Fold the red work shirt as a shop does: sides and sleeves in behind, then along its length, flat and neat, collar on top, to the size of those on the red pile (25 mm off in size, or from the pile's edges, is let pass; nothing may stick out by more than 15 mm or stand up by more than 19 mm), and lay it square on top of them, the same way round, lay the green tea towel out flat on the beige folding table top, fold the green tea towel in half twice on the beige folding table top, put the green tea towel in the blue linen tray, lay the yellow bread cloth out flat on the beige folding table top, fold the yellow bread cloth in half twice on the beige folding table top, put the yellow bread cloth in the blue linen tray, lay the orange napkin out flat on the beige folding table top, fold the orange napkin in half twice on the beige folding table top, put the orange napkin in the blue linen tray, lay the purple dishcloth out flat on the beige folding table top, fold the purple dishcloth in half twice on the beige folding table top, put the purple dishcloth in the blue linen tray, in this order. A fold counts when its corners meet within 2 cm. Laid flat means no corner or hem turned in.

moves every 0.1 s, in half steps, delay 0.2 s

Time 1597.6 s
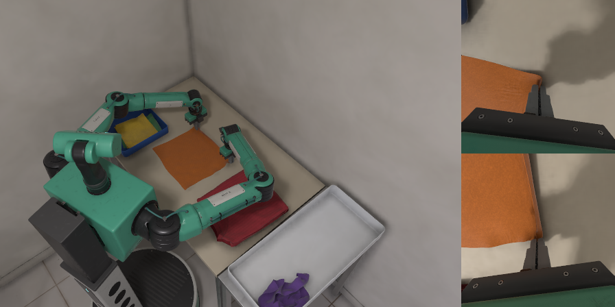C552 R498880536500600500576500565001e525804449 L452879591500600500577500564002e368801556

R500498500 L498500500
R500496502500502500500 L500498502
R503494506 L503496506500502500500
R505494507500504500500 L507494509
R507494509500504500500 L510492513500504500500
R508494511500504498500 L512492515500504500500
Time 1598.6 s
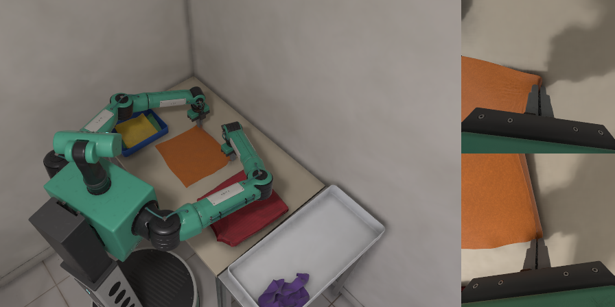C552 R500879540500600499579500561001e524804452 L456878595500600500579500561002e376802553

R505500505502502500500 L507500507
R501500504 L503498506
hold
hold
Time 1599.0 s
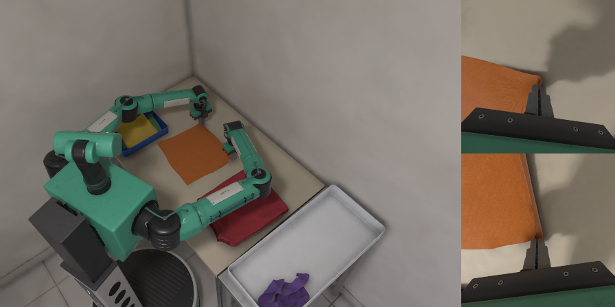C552 R502880541500600500580500561001e523804453 L458879598500600500580500561002e379803551

R500498498
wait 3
R498496498 L496498499
R496496501 L494498499
L494498499
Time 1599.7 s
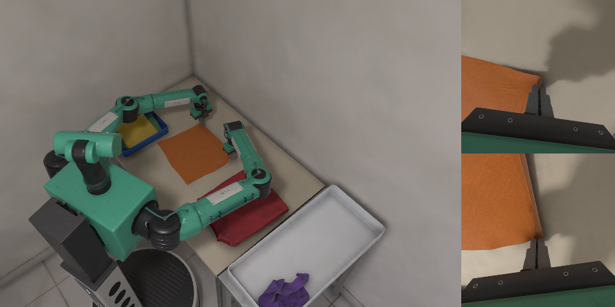C552 R502880542500600500580500560001e523804453 L459879598500600500580500561002e380803551

hold
hold
hold
R495492495 L493492493
R488482489 L486484488
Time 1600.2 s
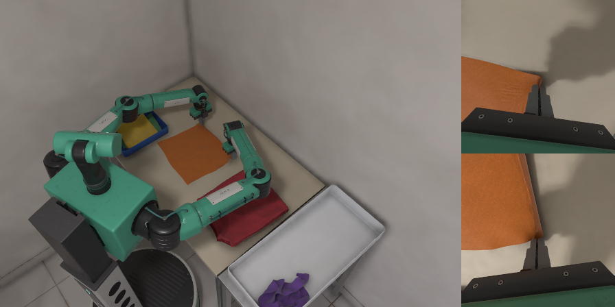C552 R501880542500600500580500560001e523804453 L458879598500600500580500561002e380803551

R479468479500498500500e507480495 L475470479500498500500
R470454472500496500500 L466456470
R463440465500496500500 L458444461500496500500
R456434460498496500500 L454440456500496500500e435456523
